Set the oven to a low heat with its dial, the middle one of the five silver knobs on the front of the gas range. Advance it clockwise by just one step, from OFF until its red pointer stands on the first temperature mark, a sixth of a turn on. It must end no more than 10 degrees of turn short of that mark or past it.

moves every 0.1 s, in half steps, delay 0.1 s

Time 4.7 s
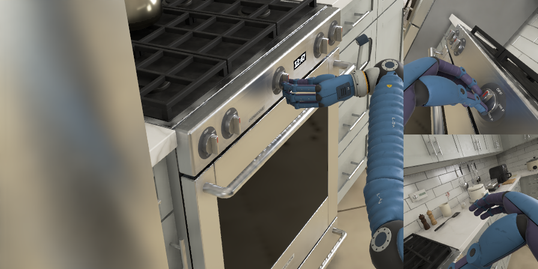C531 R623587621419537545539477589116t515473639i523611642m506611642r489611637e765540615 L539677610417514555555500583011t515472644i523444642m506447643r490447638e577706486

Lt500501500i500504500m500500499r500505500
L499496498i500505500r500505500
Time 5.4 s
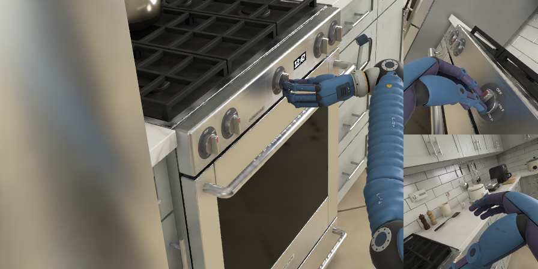C531 R623587621419537545539477589116t515473639i523611642m506611642r489611637e765540615 L539677610417514554555504583008t515470644i523447642m506447642r490452638e577707486

L498496496470500520500i498507497e511514495
L498494496470500521500e503508492
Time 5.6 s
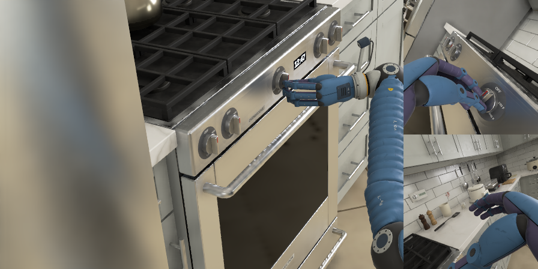C531 R623587621419537545539477589116t515473639i523611642m506611642r489611637e765540615 L539677610416514553555517582007t515469644i523447642m506447642r490452638e578708485

L498496496470500521500
L498496496470500521500
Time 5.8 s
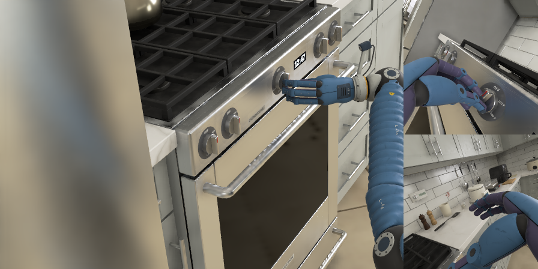C531 R623587621419537545539477589116t515473639i523611642m506611642r489611637e765540615 L538677609415513551553530580007t514469644i522447642m506447642r490452638e577708484

L498494496470500521500
L498494496470500521500
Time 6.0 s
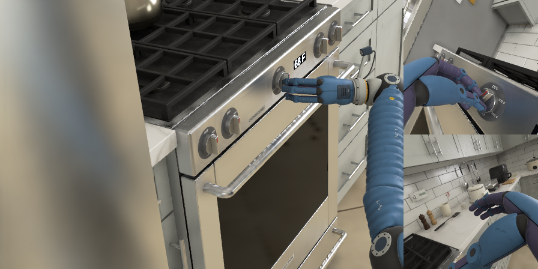C531 R623587621419537545539477589116t515473639i523611642m506611642r489611637e765540615 L538677609414513550550542576007t514469644i522447642m506447642r490452638e574707483

L498494496470500521500e467476487
L498494496470500521500
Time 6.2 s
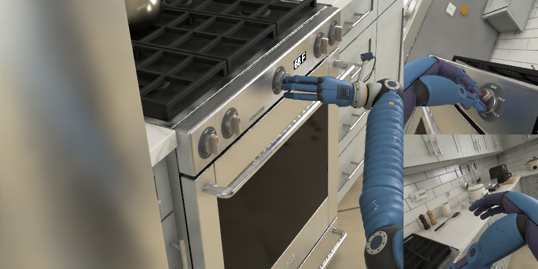C531 R623587621419537545539477589116t515473639i523611642m506611642r489611637e765540615 L538677609413512548546554570007t514469644i522447642m506447642r490452638e571704481

L498494496470502520500
L500494496470502520500
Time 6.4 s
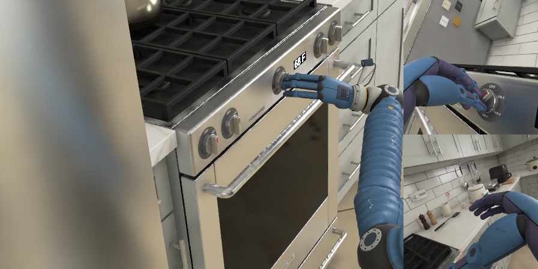C531 R623587621419537545539477589116t515473639i523611642m506611642r489611637e765540615 L538677609412510547542565564007t514469644i522447642m506447642r490452638e568702479

L500494496470500521500e471474487
L499494498470500521500
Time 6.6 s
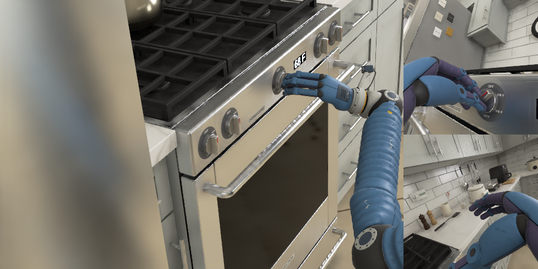C531 R623587621419537545539477589116t515473639i523611642m506611642r489611637e765540615 L538677609412509546537574556007t514469644i522447642m506447642r490452638e565700477

L499494498470500520500
L498494496477500516500
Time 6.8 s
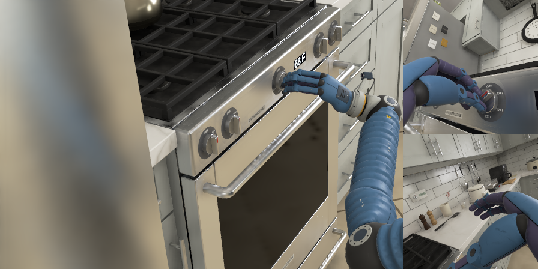C531 R623587621419537545539477589116t515473639i523611642m506611642r489611637e765540615 L538677609411508545531583547007t514469644i522447642m506447642r490452638e562697476

Lt503485499i500506498
hold
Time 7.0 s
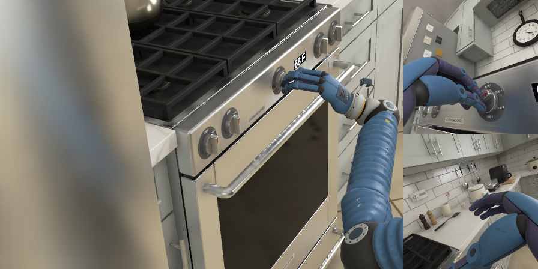C531 R623587621419537545539477589116t515473639i523611642m506611642r489611637e765540615 L538676609411506544526588541007t514469644i522447642m506447642r490452638e560696475

L501494497
hold
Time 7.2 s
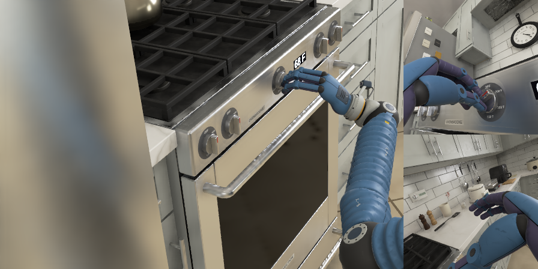C531 R623587621419537545539477589116t515473639i523611642m506611642r489611637e765540615 L538676609411506544526588541008t515470644i523447642m506447642r490452638e560696475

Lt502488499i499504498m500504498
Lt500496500i500501500m500501500
L503494496t500501500i500499500m500499500
L506494495r500499500
L510494493i500499500m500499500r500498500
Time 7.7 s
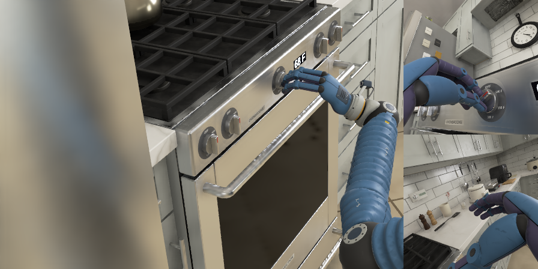C531 R623587621419537545539477589116t515473639i523611642m506611642r489611637e765540615 L538676608411506544526587541010t514472644i523446642m506446642r490452638e560697475

L516496488t501500500i500498500m500498500r500498500e496500497
L524496481t500503500i500496500m500496500r500496500
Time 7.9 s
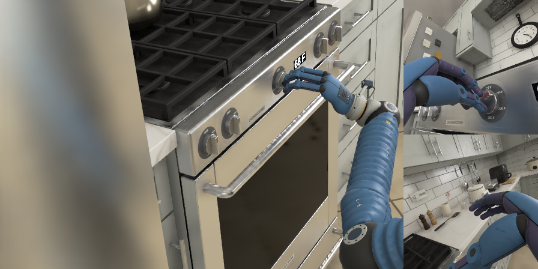C531 R623587621419537545539477589116t515473639i523611642m506611642r489611637e765540615 L539676608411506545527587541011t514471644i523446642m506446642r490450638e560696474

L538494472t500507500i500493500m500493500r500492500
L553488463t500511500i500491500m500490500r500490499
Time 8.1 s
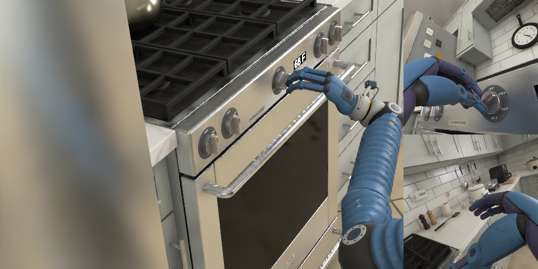C531 R623587621419537545539477589116t515473639i523611642m506611642r489611637e765540615 L542676606411506545527587541015t515473644i523443642m506443642r490448638e560697473

L560482455t500512500i500489500m500489500r500490499
L562474454t500512499i500489500m500489500r500489500e521536479
